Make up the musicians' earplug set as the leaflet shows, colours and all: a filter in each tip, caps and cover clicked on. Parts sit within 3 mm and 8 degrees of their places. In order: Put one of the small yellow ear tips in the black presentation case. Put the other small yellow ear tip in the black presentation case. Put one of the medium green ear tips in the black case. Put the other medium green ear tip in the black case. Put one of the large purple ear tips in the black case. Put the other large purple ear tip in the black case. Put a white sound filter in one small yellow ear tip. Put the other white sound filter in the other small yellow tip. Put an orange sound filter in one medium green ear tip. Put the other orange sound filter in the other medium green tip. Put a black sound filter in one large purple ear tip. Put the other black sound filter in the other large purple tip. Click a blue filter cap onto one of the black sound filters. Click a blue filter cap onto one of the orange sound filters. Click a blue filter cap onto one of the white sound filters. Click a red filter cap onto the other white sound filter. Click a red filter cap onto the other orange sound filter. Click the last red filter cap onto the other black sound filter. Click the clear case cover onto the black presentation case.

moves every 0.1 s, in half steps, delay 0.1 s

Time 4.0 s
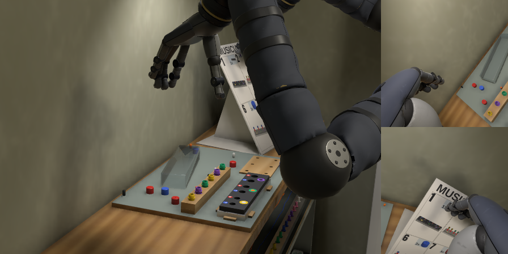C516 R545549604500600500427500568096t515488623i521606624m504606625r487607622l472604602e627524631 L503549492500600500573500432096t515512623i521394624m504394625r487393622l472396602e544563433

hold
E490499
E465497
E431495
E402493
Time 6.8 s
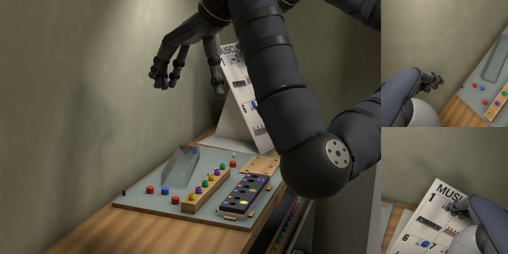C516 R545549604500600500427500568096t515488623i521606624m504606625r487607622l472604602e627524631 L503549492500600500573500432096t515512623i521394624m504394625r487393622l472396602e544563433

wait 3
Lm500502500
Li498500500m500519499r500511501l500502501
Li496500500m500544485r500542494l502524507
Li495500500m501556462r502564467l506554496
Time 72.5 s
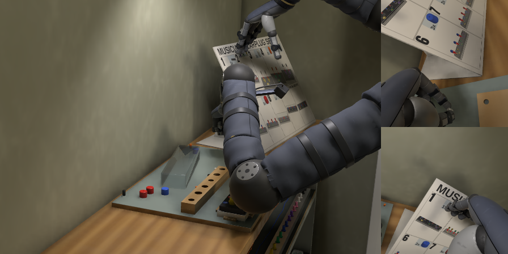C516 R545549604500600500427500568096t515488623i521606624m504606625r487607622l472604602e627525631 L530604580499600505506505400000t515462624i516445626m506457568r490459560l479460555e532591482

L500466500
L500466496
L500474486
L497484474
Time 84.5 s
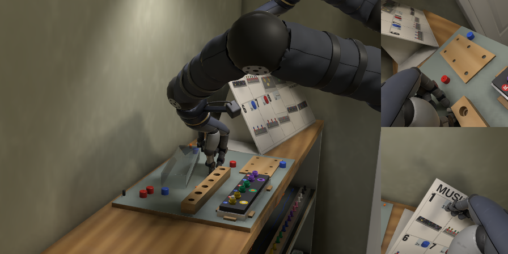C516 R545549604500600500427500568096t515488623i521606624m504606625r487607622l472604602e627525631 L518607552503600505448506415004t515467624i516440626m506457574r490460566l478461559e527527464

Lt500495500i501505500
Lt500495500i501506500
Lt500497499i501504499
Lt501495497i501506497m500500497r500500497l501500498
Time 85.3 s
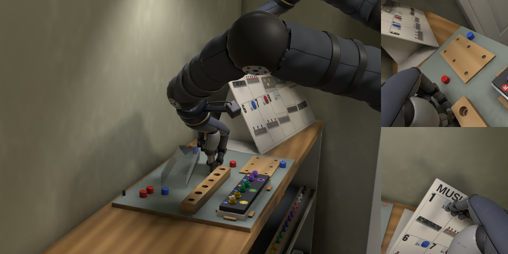C516 R545549604500600500427500568096t515488623i521606624m504606625r487607622l472604602e627525631 L518607552503600505448506415000t515462624i517445625m506457571r490460563l479461557e527527464

L500498500
L500490500t501495499m500500497r500499498l500499498
L500480500
L502472500
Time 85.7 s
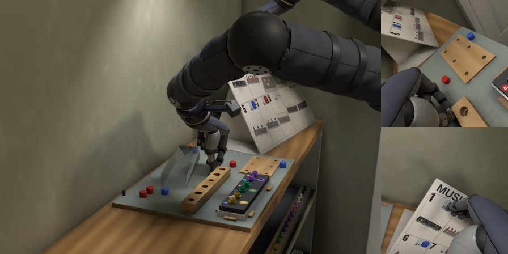C516 R545549604500600500427500568096t515488623i521606624m504606625r487607622l472604602e627525631 L518606552503600505448506415000t515462624i517445625m506457568r490460561l479461555e527526464

L502466498e506480496
L502462498
L502462496
L504476480498500500500
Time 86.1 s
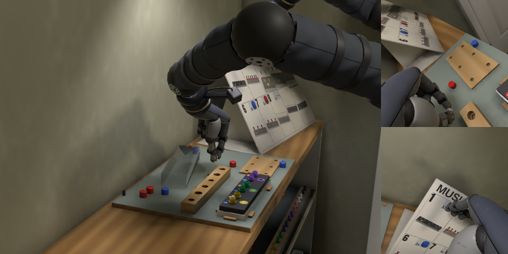C516 R545549604500600500427500568096t515488623i521606624m504606625r487607622l472604602e627524631 L518599552503600505448506415000t515462624i517445625m507456567r490459560l479460554e528523463

L505488464498498500500
L507494452500490500500
L509496446500480500500
L509498444500476500500
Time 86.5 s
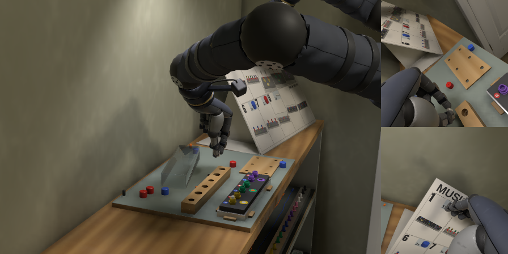C516 R545549604500600500427500568096t515488623i521606624m504606625r487607622l472604602e627524631 L519595545502600505451505413000t515462624i517445625m507456567r490459560l479460554e532524454

L509498446500478500500
L509500454498482500500
L509500462498484498500
L507498468500488498500e525634458
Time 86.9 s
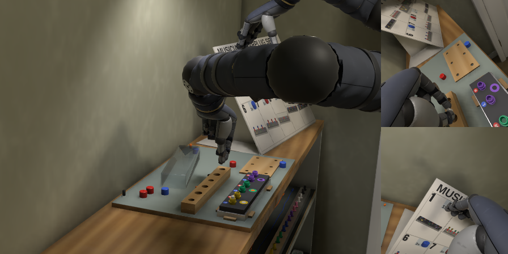C516 R545549604500600500427500568096t515488623i521606624m504606625r487607622l472604602e627524631 L521595533501600505466506406000t515462624i517445625m507456567r490459560l479460554e540534438

L507498464500486500500e533678473
L507500452498480500500e546662485
L507500442496476500500
L509498442498476500500
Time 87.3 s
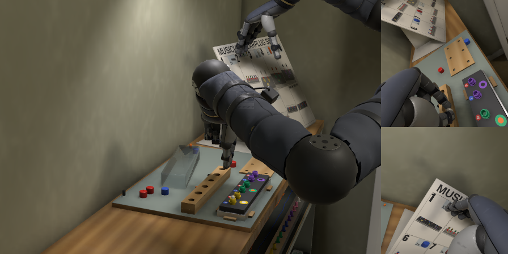C516 R545549604500600500427500568096t515488623i521606624m504606625r487607622l472604602e627524631 L522594525501600506478507403000t515462624i517445625m507456567r490459560l479460554e548568431

L511498444498478500500
L509498446498478500500
L507498450496484500500
L507498452496490500500
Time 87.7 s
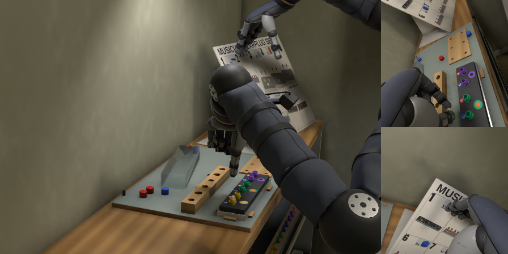C516 R545549604500600500427500568096t515488623i521606624m504606625r487607622l472604602e627524631 L524594513500600507496507400000t515462624i517445625m507456567r490459560l479460554e560585429

L505502460
L503508470
L502514482
L502518492
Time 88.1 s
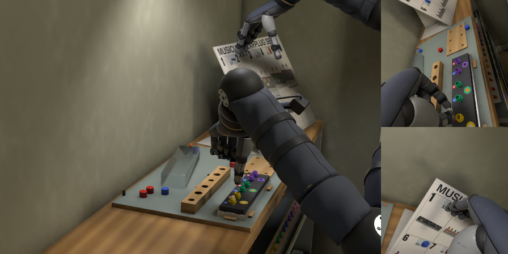C516 R545549604500600500427500568096t515488623i521606624m504606625r487607622l472604602e627524631 L526595504499600505501505400000t515462624i517445625m507456567r490459560l479460554e567590428

L502516498
hold
Lt502495499i500504499m500499500r500499499
hold
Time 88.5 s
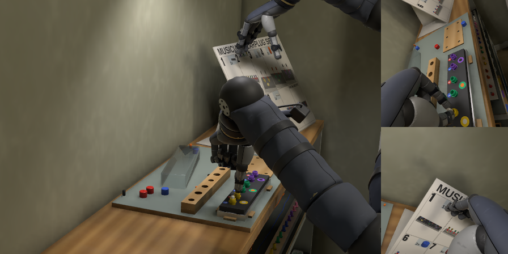C516 R545549604500600500427500568096t515488623i521606624m504606625r487607622l472604602e627524631 L526598503500600505501505400000t515462624i517445625m507456567r490459560l479460554e569591427

hold
L498500500
hold
L498502502
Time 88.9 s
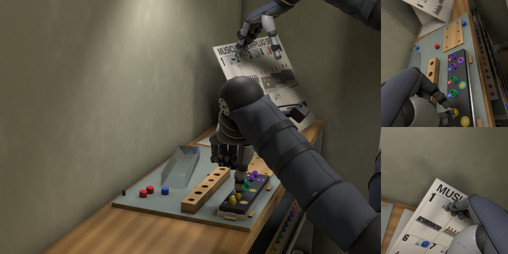C516 R545549604500600500427500568096t515488623i521606624m504606625r487607622l472604602e627524631 L526598503500600505501505400000t516462624i516444626m507456567r490458559l479460554e569591427

L500504502
hold
L502502500
L500504500
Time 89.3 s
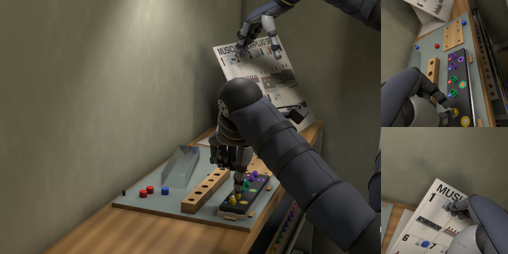C516 R545549604500600500427500568096t515488623i521606624m504606625r487607622l472604602e627524631 L526598503500600505501505400000t516462624i516444626m507456567r490458559l479460554e569591427

L500504500
L500504498
hold
L500502500
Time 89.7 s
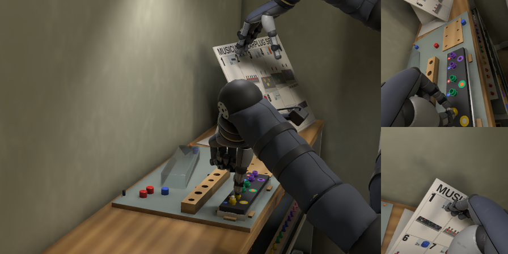C516 R545549604500600500427500568096t515488623i521606624m504606625r487607622l472604602e627524631 L526599503500600505501505400000t516462624i516444626m507456567r490458559l479460554e569592427

hold
hold
Lt500496498i501505498
Lt500498499i500503499
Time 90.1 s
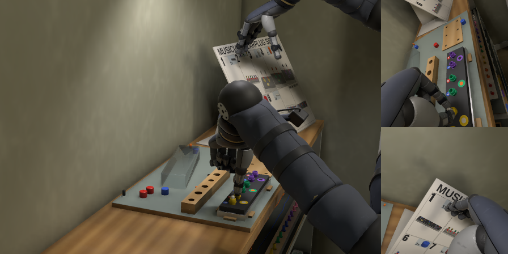C516 R545549604500600500427500568096t515488623i521606624m504606625r487607622l472604602e627524631 L525599503500600505501505400000t516462624i516444626m507456567r490458559l479460554e569592427

Lt500501500i500499500
Lt501501500i500498500
Lt500503500i499497500
Lt500504500i499496500
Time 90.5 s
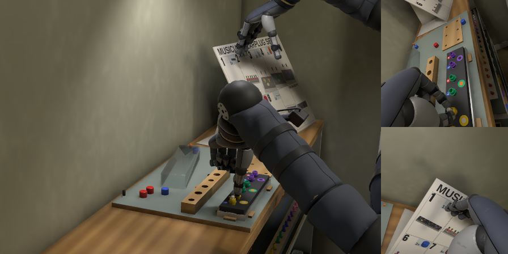C516 R545549604500600500427500568096t515488623i521606624m504606625r487607622l472604602e627524631 L525599503500600505501505400000t516463624i516443625m507455567r490458559l479460554e569592427

hold
Lm500500502r500500502l500500502
Lm500499503r500500503l500500503
Lt499500500i500499500m500499503r500499504l500500503
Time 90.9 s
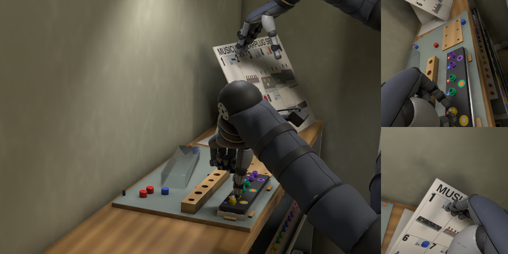C516 R545549604500600500427500568096t515488623i521606624m504606625r487607622l472604602e627524631 L526599503500600505501505400004t516467624i515440626m507455568r490458560l478460555e569592427

Lm500500502r500500502
Lm500500502r500500502l500500502
hold
Lm500500502r500500502
L500494500r500501501
L500482500r500501501l501501501
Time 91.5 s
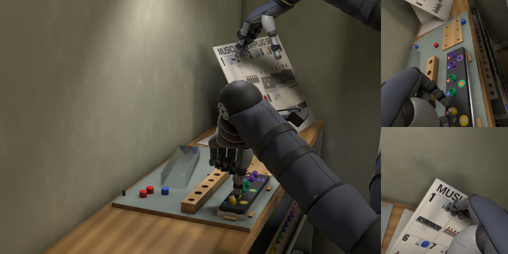C516 R545549604500600500427500568096t515488623i521606624m504606625r487607622l472604602e627524631 L525599503500600505501505400005t515467624i516439626m507455571r490458564l478460558e569592427

L500474502m499501501
L498472504r500501501
L488478512500506496500m500501501
L476488524500512492500m500501501
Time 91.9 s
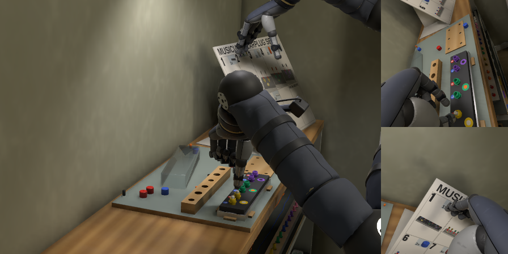C516 R545549604500600500427500568096t515488623i521606624m504606625r487607622l472604602e627524631 L525595503499600505501505400004t515467624i516439626m506456573r490459565l479461559e567590427

L469496533500516490500
L465498539498518490500m500500501
L463500541498518490500e440420509
L463500541500518492500e442404511
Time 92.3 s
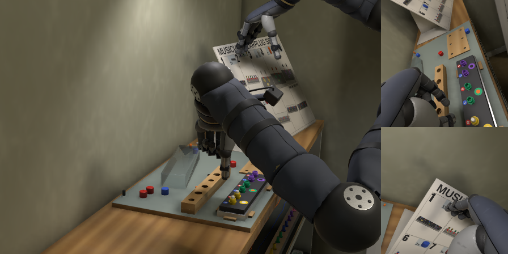C516 R545549604500600500427500568096t515488623i521606624m504606625r487607622l472604602e627524631 L519593510507600503489504401004t515467624i516439626m506457574r490460566l479461559e555578429

L469500539500516492500
L475500529500514492500
L476498520500512494500i500501500e470342525
L474500521500510494500e471346547
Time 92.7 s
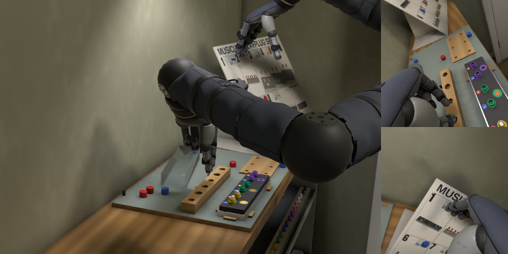C516 R545549604500600500427500568096t515488623i521606624m504606625r487607622l472604602e627524631 L512593518515599500477504403004t515467624i516439626m506456574r490460566l479461559e543553432

L473508527500512494500
L479518526500512494500
L488528516500510494500
L496530504502508496500
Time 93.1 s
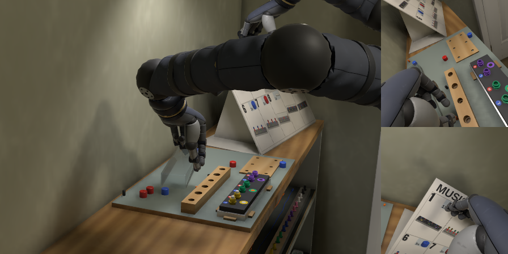C516 R545549604500600500427500568096t515488623i521606624m504606625r487607622l472604602e627524631 L507595522519598498468504405004t515467624i516440626m506456574r490460566l479461559e536529444

L500528500
L502520500
Le500510498
hold
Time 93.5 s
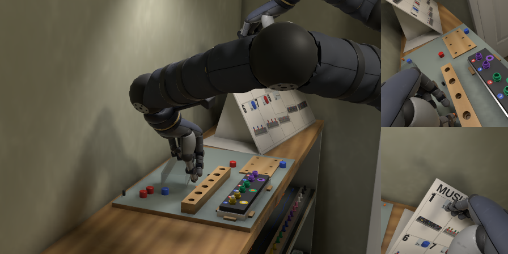C516 R545549604500600500427500568096t515488623i521606624m504606625r487607622l472604602e627524631 L506601523521598498465505406004t515467624i516440626m506456574r490460566l479461559e534529448

L500500500
hold
L500502500
L500506500
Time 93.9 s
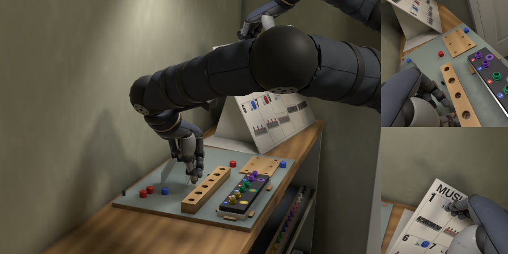C516 R545549604500600500427500568096t515488623i521606624m504606625r487607622l472604602e627525631 L506601523521598498465505406004t515467624i516440626m506456574r490460566l479461559e534530447

L500508500
L500510500
L500510500
L500512500
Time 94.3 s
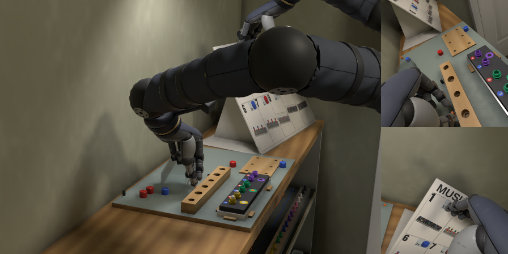C516 R545549604500600500427500568096t515488623i521606624m504606625r487607622l472604602e627525631 L506603523521598498465505406004t515467624i516440626m506456574r490460566l479461559e533531448

L500512500
L500510500
L502510500
L502508500
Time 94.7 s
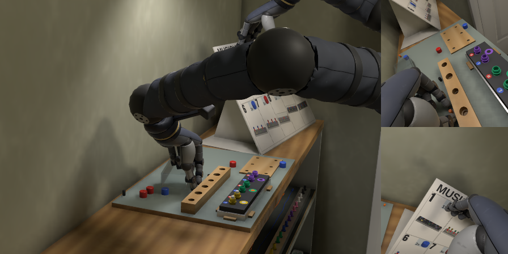C516 R545549604500600500427500568096t515488623i521606624m504606625r487607622l472604602e627525631 L506605523521598498465505406004t515467624i516440626m506456574r490460566l479461559e533531448

L500506500
hold
hold
hold
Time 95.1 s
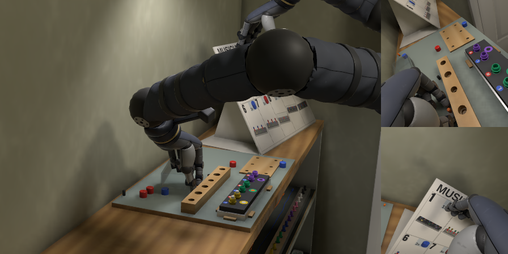C516 R545549604500600500427500568096t515488623i521606624m504606625r487607622l472604602e627525631 L506607523521598498465505406004t515467624i516440626m506456574r490460566l479461559e533532449

Lt500496500i500505500
hold
Lt500496500i501506500
Lt500496500i501506500
Lt500499500i500503500
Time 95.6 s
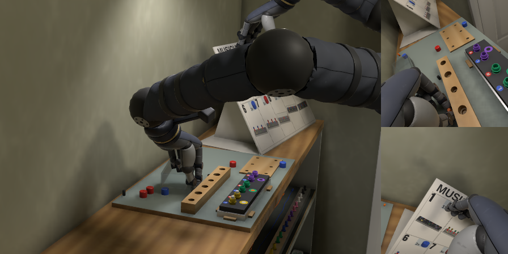C516 R545549604500600500427500568096t515488623i521606624m504606625r487607622l472604602e627525631 L506607523521598498465505406000t515463624i516444626m506456574r490460566l479461559e533532449

Lt501495499i501506498m500500499r500500499l500500499
Lt501494498i501506497m500500497r500500497l500500497
Lt500491498i501508498
Li501507498m500500497r500500497
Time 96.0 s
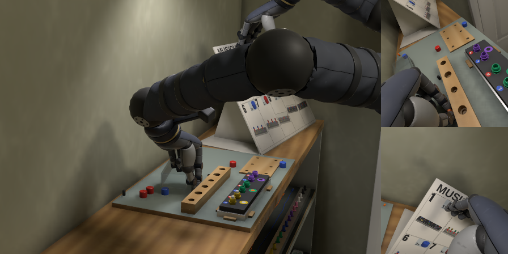C516 R545549604500600500427500568096t515488623i521606624m504606625r487607622l472604602e627525631 L506607523521598498465505406000t515463625i516446626m506456573r490460564l479461558e533532449

Lm500500497r500500497l500499498
Lt501493498m500500497
L500496500
L500488500i501504498m500500497r500499498l500499498
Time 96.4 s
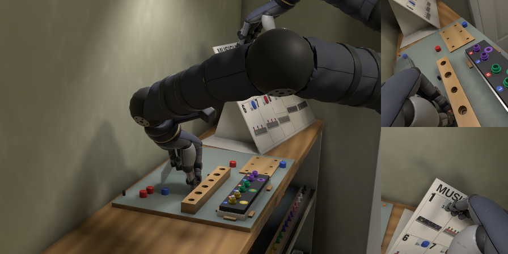C516 R545549604500600500427500568096t515488623i521606624m504606625r487607622l472604602e627525631 L506606523521598498465505406000t514464625i517448626m506456569r490460561l479460555e533532449

L500476500
L502468500
L502464500
L504462498
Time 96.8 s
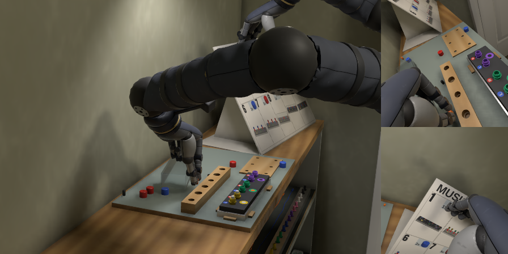C516 R545549604500600500427500568096t515488623i521606624m504606625r487607622l472604602e627525631 L506601523521598498465505406000t514465625i517448626m506456566r490459559l478459553e534531447

L512466494500498500500
L526480485500492500500
L536490477500488500500
L538496477500486498500t502490497i500503499
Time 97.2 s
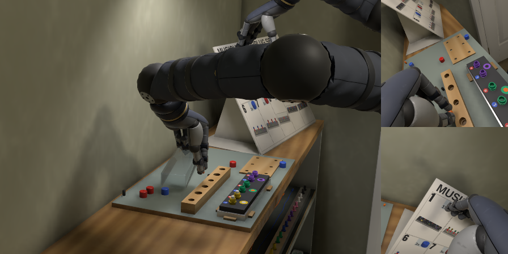C516 R545549604500600500427500568096t515488623i521606624m504606625r487607622l472604602e627525631 L510595521521598499469505405000t514465625i517449626m506456566r490459559l478459553e537532442

L538498481500486498500e533632451
L540500485500484500500e537668471
L542500481498478500500e546650485
L542498475498478500500
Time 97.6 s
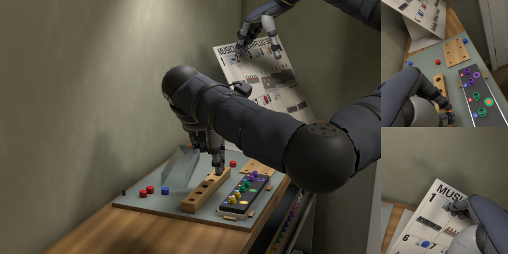C516 R545549604500600500427500568096t515488623i521606624m504606625r487607622l472604602e627524631 L519595517521598502481506402000t515464625i516448626m506456566r490459559l478459553e545561431

L542496475498480500500
L536500479498486498500
L526506483500492498500
L516514492
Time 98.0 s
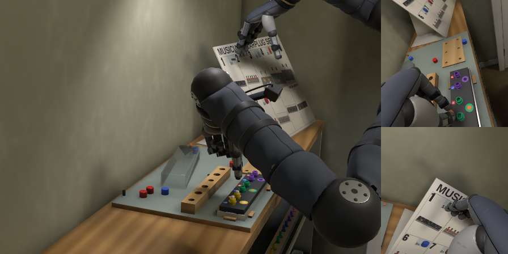C516 R545549604500600500427500568096t515488623i521606624m504606625r487607622l472604602e627524631 L527595512521598504495505400000t515464625i516448626m506456566r490459559l478459553e555579429

L508520498
L504514500498502500500
hold
L500500500
